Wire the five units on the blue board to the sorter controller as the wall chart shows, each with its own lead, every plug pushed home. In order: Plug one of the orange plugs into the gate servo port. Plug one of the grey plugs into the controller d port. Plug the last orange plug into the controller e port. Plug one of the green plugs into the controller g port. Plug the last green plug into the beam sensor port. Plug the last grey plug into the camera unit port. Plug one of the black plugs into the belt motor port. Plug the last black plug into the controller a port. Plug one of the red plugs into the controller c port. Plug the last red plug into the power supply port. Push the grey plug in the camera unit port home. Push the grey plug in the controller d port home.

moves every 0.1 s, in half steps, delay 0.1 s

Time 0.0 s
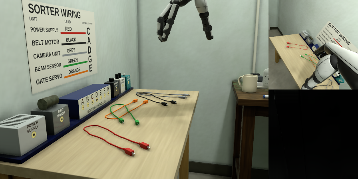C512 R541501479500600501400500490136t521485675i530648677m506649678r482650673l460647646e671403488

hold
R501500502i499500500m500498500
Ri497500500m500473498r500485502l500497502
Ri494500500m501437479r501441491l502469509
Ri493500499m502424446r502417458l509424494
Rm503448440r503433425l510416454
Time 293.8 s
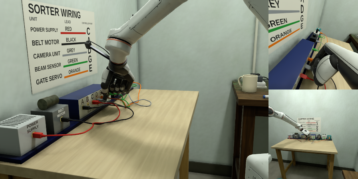C512 R465562510463592512531500595000t530562614i524569677m509562606r486557594l469555585e554459409

R512490499i500498499
R516484498
R514480496
R510476497
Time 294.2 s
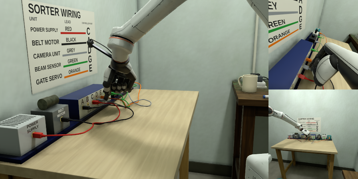C512 R468560510463592512531500595000t530562614i525565676m509562606r486557594l469555585e555458409

R506482498
R504490499
hold
hold
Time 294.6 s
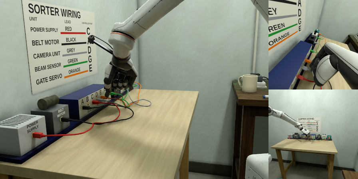C512 R468557510463592512531500595000t530562614i525564676m509562606r486557594l469555585e557456408

Rt500506504i500504501
hold
Rt500506504i500504501
Rt500506504i501504501
Rt501506504i501504501
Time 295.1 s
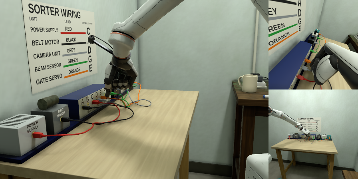C512 R468557510463592512531500595000t530565616i525570677m509562606r486557594l469555585e557456408

Rt501506504i501504501
Rt501506504i501504501
Rt501506504i501504501
Rt501506504i501504501
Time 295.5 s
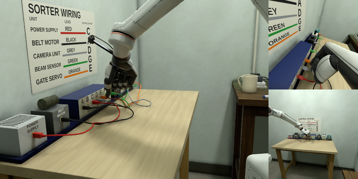C512 R468557510463592512531500595000t530568620i526577680m509562606r486557594l469555585e557456408

Rt501506504i502504501
Rt500506504i502504501
Rt500506504i502504501
Rt500506503i502504501
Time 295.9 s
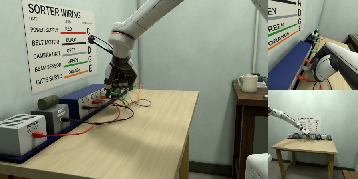C512 R469557510463592512531500595000t530572625i529584681m509562606r486557594l469555585e557456408

R501496498t501506503i502503501
R507490494t501506503i502503501
R515484488t501506503i500504500
R518474483t500505504i500504500
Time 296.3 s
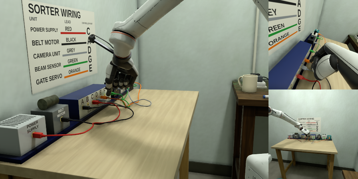C512 R469556509463592512531500595000t531578628i531593683m509562606r486557594l469555585e558456407

R515468479t500503505
R509472479t499501506i500504500
R504478484t499499507
R502488491t499498507i499500500
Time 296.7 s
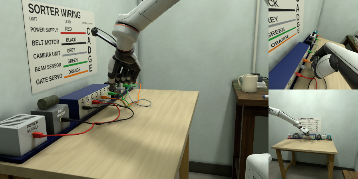C512 R472550505463592512531500595000t531582635i531597683m509562606r486557594l469555585e562452403

Rt499497507i500498499
Rt499497507
Rt499497507i500498499
Rt499497506i499497500
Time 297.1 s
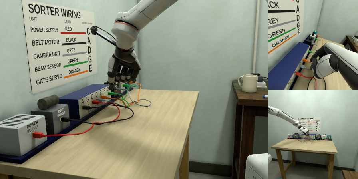C512 R472550505463592512531500595000t529579644i531596682m509562606r486557594l468555585e562452402

Rt498492511i499506501
Rt496469525i497525501
Rt493443528i494543497
Rt494426517i493543494l501500500
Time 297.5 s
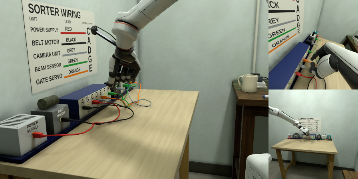C512 R472550505463592512531500595009t526557667i528613683m509562606r486557594l468555585e562452402

Rt498441503i495527494
Rt500466496l501500500
Ri499503499l501500500
hold
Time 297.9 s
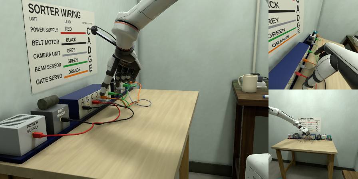C512 R472550505463592512531500595097t522487676i522648676m509562606r486557594l469555585e562452402

hold
Rt500499500
hold
Rt500501501i500492502
Rt500507502i500487502
Rt500511501i500484501
Rt499514501i499488500
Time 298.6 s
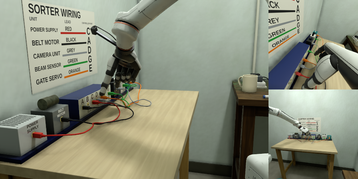C512 R472550505463592512531500595092t522487676i522640678m509562606r486557594l470555585e562452402

Rt499511500i499489500
Rt500510500i500488500
Rt500511500i500489500
Rt500511500i500489500
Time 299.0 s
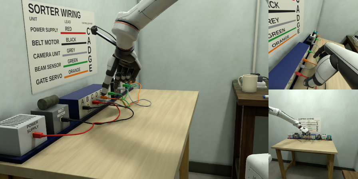C512 R472550505463592512531500595068t521503677i521623678m509562606r486557594l470555585e562452402

Rt500510500i500489500
Rt500510500i500488500
Rt500510500i500488500
Rt500510500i500487500
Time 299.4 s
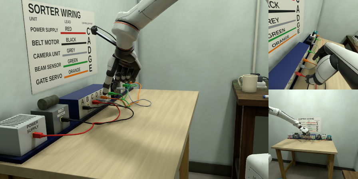C512 R472550505463592512531500595047t521516677i521608678m509562606r486557594l470555585e562452402

Rt500510500i500487500
Rt500511500i500486500
Rt500511500i500491500
Rt500512500i500493500
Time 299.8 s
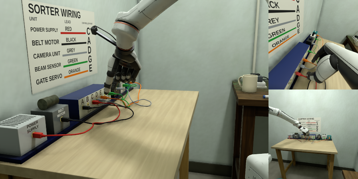C512 R472550505463592512531500595026t521530677i522591679m509562605r486557594l470555585e562452402

Rt500512500
Rt500512500
Rt500506498i501492497m500500499r500500499l501500499
Rt500501499i500499499m500499500r500500499l501500500
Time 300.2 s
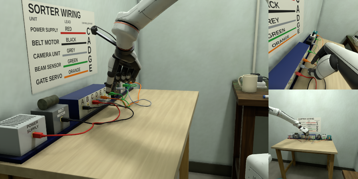C512 R472550505463592512531500595007t521545677i522585679m509562605r486557594l470555585e562452402

Rt500502500r501500500
Rt500502501m500500501r500500501
hold
hold
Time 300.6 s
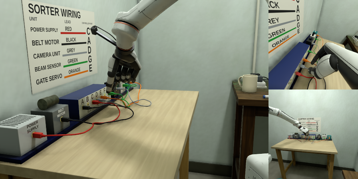C512 R472550505463592512531500595002t521548677i522583678m509562606r486557594l470555585e562452402

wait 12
R500500500
R500502500
R498502499
R498502499
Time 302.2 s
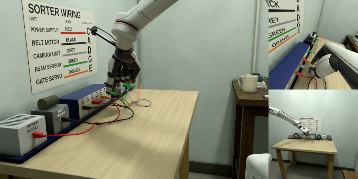C512 R472550505463592512531500595002t521549677i522583678m509562606r486557594l470555585e562452403

R498504499
R498504501
R498504501
R498504501
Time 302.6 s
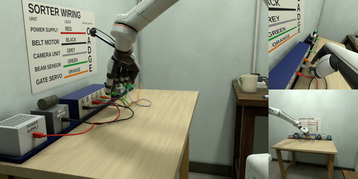C512 R471551505463592512531500595002t521549677i522583678m509562606r486557594l470555585e561452403

R498504499
R498504499
R498504501
R498504501
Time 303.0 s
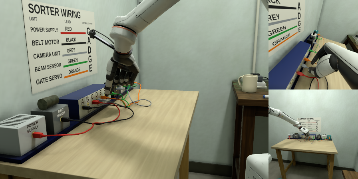C512 R470553505463592512531500595002t521549677i522583678m509562606r486557594l470555585e560453404

R498504501
R496504499
R496504499
R498504499
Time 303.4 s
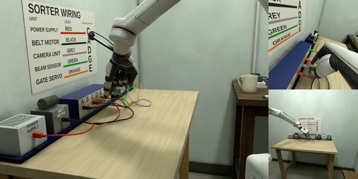C512 R469554505463592512531500595002t521549677i522583678m509562606r486557594l470555585e559454404

R500504500
R500504500
R500504500
R499502498
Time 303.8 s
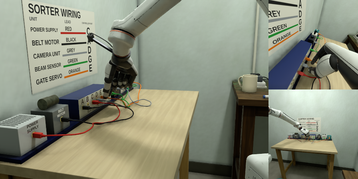C512 R468556506463592512531500595002t521549677i522583678m509562606r486557594l470555585e558454405

R499500498
hold
R500500500
hold
hold
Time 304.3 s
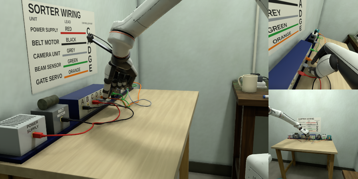C512 R468556506463592512531500595002t521549677i522583678m509562606r486557594l470555585e558455405

hold
R499504498
R499512498
R498516501
R496514501
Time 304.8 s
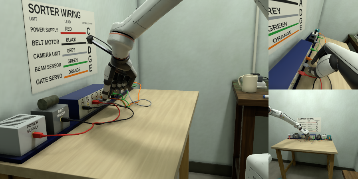C512 R468558506463592512531500595002t521549677i522583678m509562606r486557594l470555585e557455406

R496510501
R498506499
R499502498
hold
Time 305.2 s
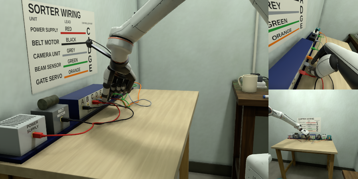C512 R467561506463592512531500595002t521549677i522583678m509562606r486557594l470555585e556457407

hold
Rt500503500i500499501
Rt500506500i500497501
Ri501495500
Rt500505500i501493500
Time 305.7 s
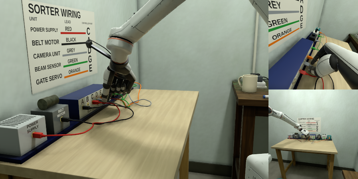C512 R466561506463592512531500595000t522552677i522582679m509562606r486557594l470555585e555457407

Rt500505500i501494500
Rt500501500i500498500
Rt500508497i501491497m500500498r500500498l500500499
Rt501514495i502485495m500499495r500500496l500500496
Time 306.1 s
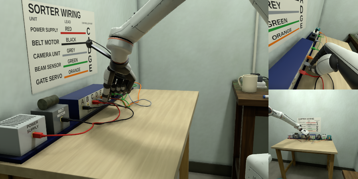C512 R467561506463592512531500595000t521555678i523578679m509562606r486557594l470555585e556457407

Rt501518494i503482494r500500496l501500496
Rm500500495r500500496l501501496
Rm500500495r500500496l501501496
Rm500500496r500500496
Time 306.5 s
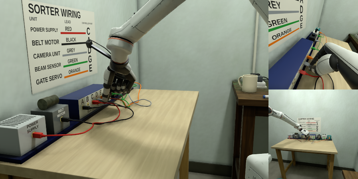C512 R467561506463592512531500595000t522555677i523576679m509561601r486557590l470556580e556457407

Rm500500496r500501496l500501497
Rm500500496r500501496l500501497
Rm500500496r500501496l500501497
Rm500500496r499501496l500501497
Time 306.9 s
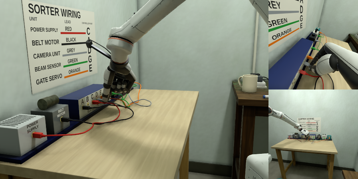C512 R467561506463592512531500595000t522555677i523576679m509562595r486557584l470557576e556457407

Rm500501497r499501497
Rt502521493i504480492m500502498r499502498l500501498
R500498500t502529489i505472488m500502498r500502499l500501499
Rt503530488i505471487r500502499
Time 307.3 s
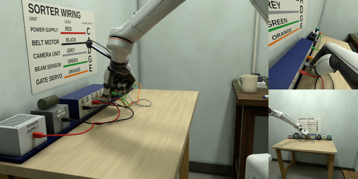C512 R467561506463592512531500595000t522555677i523576679m509563591r486559580l469558573e556457407

R496498499r500502499
hold
R496496499
R496496501
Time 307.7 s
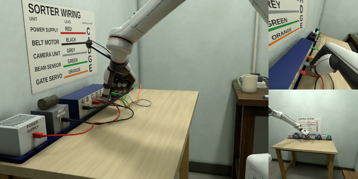C512 R467561506463592512531500595000t522556677i524576679m509564589r486561579l469559572e555457407

R494496502
hold
R494498500
R492498500
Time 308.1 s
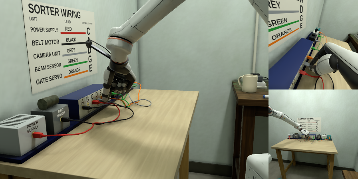C512 R467561507463592512531501595000t522556677i524576679m509564589r486561579l469559572e555457407

hold
R500498500500500500500
R499498498
hold
hold
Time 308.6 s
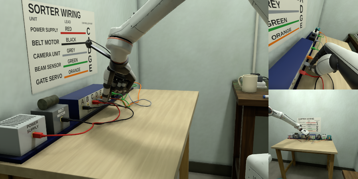C512 R467561506464592511531501595000t522556677i524576679m509564589r486561579l469559572e555457407

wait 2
R498496499
R496496499502498501500t503535485i506466484
R494496500t503536484i506465483
R492496500
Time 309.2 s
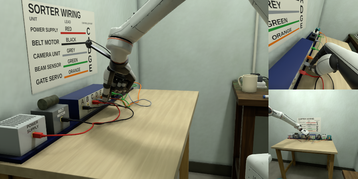C512 R466561506463592512531500595000t522556677i523576679m509564589r486561579l469559572e555457407

R490498503
hold
R490496501
R488496501501500502500
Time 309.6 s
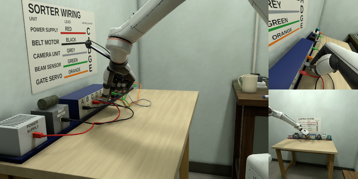C512 R466561507464592512531500595000t522556677i523576679m509564589r486561579l469559572e555457407

hold
R486496504
hold
R486496502t504535485i507466484
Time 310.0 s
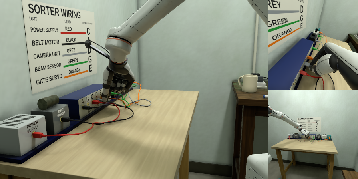C512 R466561507464592512531500595000t521556677i523576679m509564589r486561579l469559572e555458407

Rt503531488i506470487
R486496502t503526490i505475489m500500501r500500501l501500501
Rt502521493i504480492m500499503r500499502l501499502
Rt502516495i503484495m500499504r500499503l501499503
Rt502511497i502489497m500499505r500499504l501499503
Rt503508498i501491497m500499505r500499504l501499504
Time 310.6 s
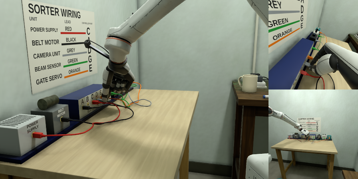C512 R466561507464592512531500595000t519556677i523577679m509563592r486560582l469558574e554458408

R488498501t503510497m500499505r500498504l501499504
hold
Ri502490497m500500502r500499502l500499502
Rt504511497i502488497
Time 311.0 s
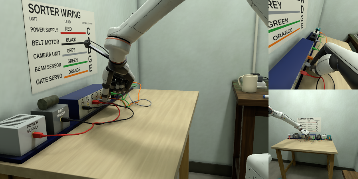C512 R465561507464592512532500595000t518556677i523577679m509562598r486558587l470557579e554458408

R488496503
R486496504t504513497i502487496l501500500
Rt504510498i502490497
R486496504
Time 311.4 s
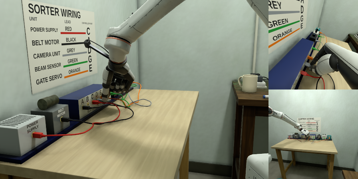C512 R465561507464592512532500595000t518556677i523576679m509562599r486558588l470556580e554458408

hold
R485498504
R485500504
R484500502
R484500500
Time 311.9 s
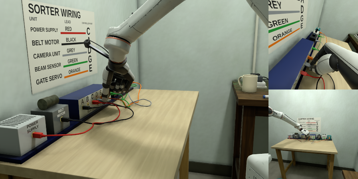C512 R465561507464592512532501595000t518556678i523576679m509562599r486558588l470556580e554458408

hold
R484496500
hold
R484496502
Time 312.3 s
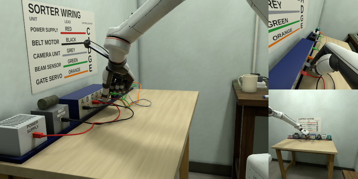C512 R465561507464592512532500595000t518556677i523577679m509562599r486558588l470556580e554458408

R485496504
hold
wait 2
R488496501t504509497i502491497m500500502r500500502l500500501
R492496500503496503500t504502498i501498498m500500504r500500503l500500502
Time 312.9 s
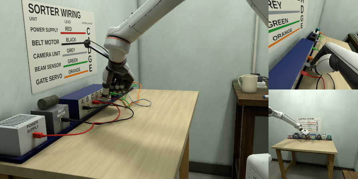C512 R465561507464592512532501595000t518556678i523576679m509562599r486558588l470556580e554458408

R496496499t503495499i499506499m500500505l500500502
R499496498t503492500i499507499r500500503l500500502
Rt502492500i499507499m500500502r500500503l500500502
R501498498i499505500m500500501l500500502
